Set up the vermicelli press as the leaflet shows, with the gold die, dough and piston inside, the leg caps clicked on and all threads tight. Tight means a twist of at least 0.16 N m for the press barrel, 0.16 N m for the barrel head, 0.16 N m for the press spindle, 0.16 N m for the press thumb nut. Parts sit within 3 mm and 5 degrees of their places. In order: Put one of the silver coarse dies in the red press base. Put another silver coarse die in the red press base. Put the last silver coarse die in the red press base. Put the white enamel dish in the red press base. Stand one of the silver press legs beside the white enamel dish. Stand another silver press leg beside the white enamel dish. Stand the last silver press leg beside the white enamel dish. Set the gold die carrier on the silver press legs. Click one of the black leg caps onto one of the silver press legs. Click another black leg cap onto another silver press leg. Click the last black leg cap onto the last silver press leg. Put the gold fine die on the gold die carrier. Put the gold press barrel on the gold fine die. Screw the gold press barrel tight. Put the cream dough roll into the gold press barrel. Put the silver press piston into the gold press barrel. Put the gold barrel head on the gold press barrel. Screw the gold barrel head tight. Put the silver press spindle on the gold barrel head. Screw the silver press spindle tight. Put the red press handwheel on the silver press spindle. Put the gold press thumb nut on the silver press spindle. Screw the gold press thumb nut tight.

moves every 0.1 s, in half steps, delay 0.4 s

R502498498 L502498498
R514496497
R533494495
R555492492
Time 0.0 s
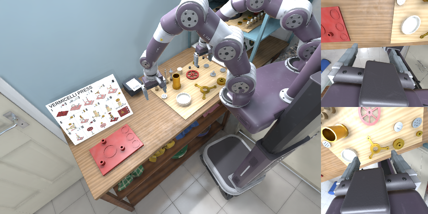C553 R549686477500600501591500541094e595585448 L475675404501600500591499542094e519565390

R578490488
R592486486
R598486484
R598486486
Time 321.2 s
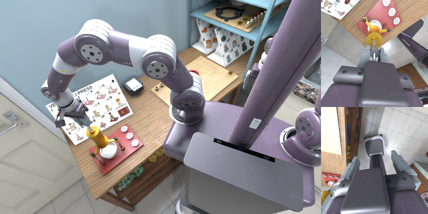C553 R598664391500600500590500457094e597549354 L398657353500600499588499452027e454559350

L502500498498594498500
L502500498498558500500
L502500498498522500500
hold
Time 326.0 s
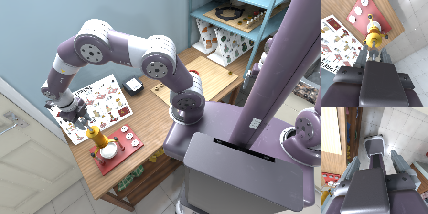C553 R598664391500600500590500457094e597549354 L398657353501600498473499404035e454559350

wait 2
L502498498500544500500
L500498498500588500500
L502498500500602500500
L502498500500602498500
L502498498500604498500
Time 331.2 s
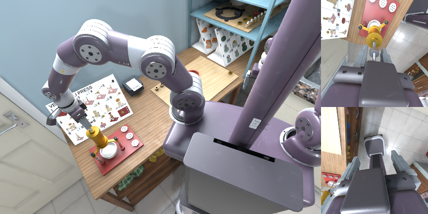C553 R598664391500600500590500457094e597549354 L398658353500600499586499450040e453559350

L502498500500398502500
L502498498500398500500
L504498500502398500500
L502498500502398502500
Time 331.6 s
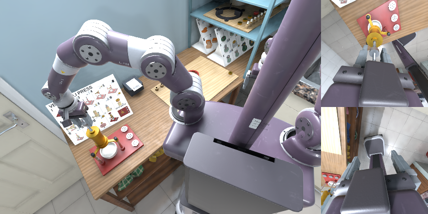C553 R598664391500600501590500457094e597549354 L398658353500600499594500534040e453559350

L502498498500396502500
L502498498500396500500
L502498500500398500500
L502498500500398502500
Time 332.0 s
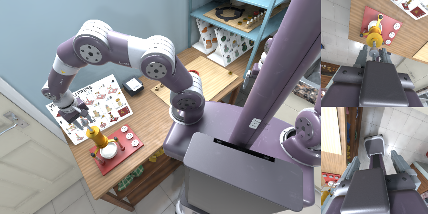C553 R598664391500600500590500457094e597549354 L398658353500600500551500586040e453559350

L502498500500398502500
L502498498502398502500
L502498498502398502500
L502498498500398502500
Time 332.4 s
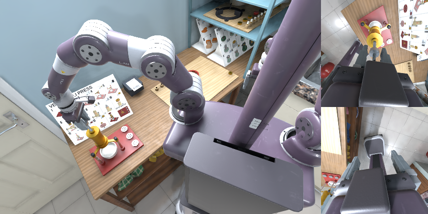C553 R598664391500600500590500457094e597549354 L398658353500600499475501597040e453559350

L502498500500398502500
L502498500500398502500
L502498498502396500500
L502498498502396502500
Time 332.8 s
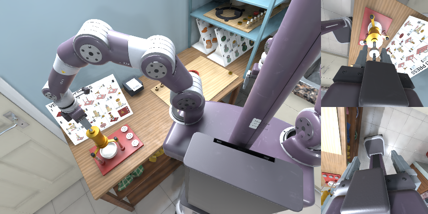C553 R598664391500600501590500457094e597549354 L398658353500600499414500551040e453559350

L502498498500398502500
L504498500500398502500
L502498500500398502500
L502498498500398500500
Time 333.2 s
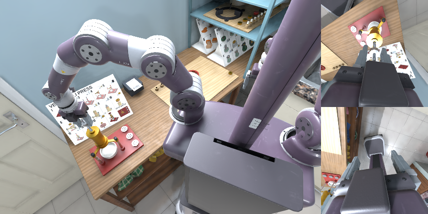C553 R598664391500600500590500457094e597549354 L398658353500600499403500475040e453559350

L502498498500404500500
L502498500500442502500
L502498500500480502500
hold
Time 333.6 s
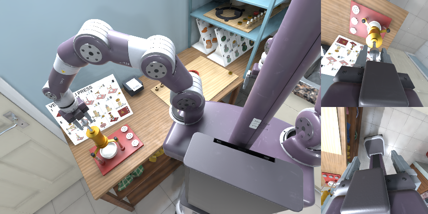C553 R598664391500600500590500457094e597549354 L398658353501600499449499414040e453559350

L502498498500502500475
hold
L502498498500500500500
hold
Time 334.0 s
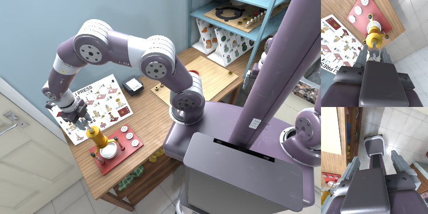C553 R598664391500600500590500457094e597549354 L398658353500600498473499404040e453559350

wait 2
L502498500500544500500
L502498500500588498500
L502498498500602498500
L502498498500602498500
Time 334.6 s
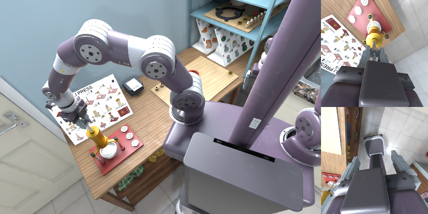C553 R598664391500600500590500457094e597549354 L398658353500600498473498404027e453559350

L502498498500602498500
L502498498500602498500
L502498498500602498500
L502498500500604498500
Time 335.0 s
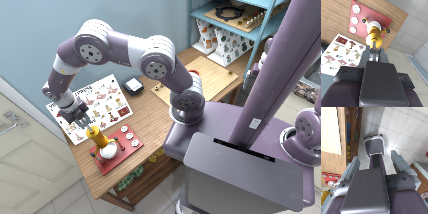C553 R598664391500600500590500457094e597549354 L398658353500600498422499437027e453559350

L502498500500602498500
L502498498500602498500
L502498498498604498500
L502498500498604498500
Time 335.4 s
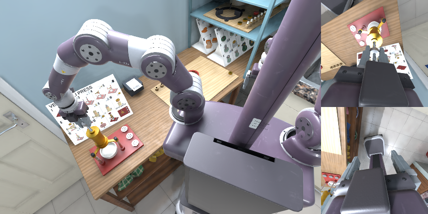C553 R598664391500600500590500457094e597549354 L398659353499600499402500520027e453559350

L502498500498604498500
L502498498498602498500
L502498498498602498500
L502498500498602498500
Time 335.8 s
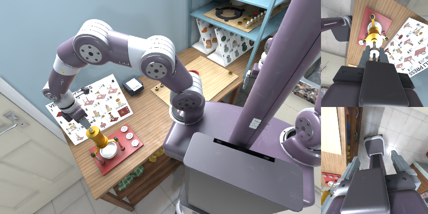C553 R598664391500600500590500457094e597549354 L398659353499600500445500583027e453559350

L502498500498604498500
L502498498498602498500
Re500500502 L504498498498602500500e504508500
L504498498500602500500
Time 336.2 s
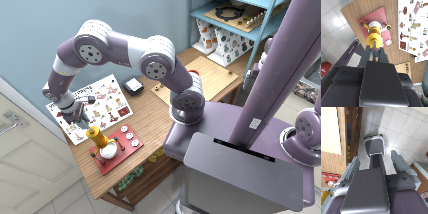C553 R598664391500600500590500457094e597549354 L398659353500600500510500599027e453559350

L504498498500604500500
L502498500498604498500
L502498500498602498500
L502498498500602498500
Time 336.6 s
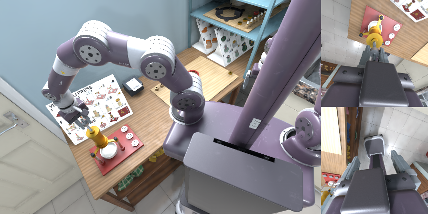C553 R598664391500600501590500457094e597548354 L398659353500600500583500556027e454560350

L504500498500602498500
L504498498498604498500
L504498498498604498500
L502500498500602498500
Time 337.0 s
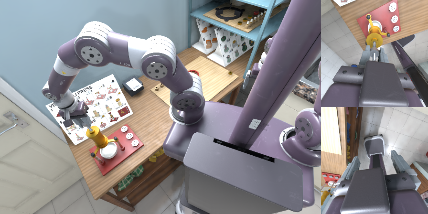C553 R598664391500600501590500457094e597548354 L398659353501600499600499491027e453560350

L502498498498602498500
L504498498498596498500
L502498498498560498500
L502498498498522500500
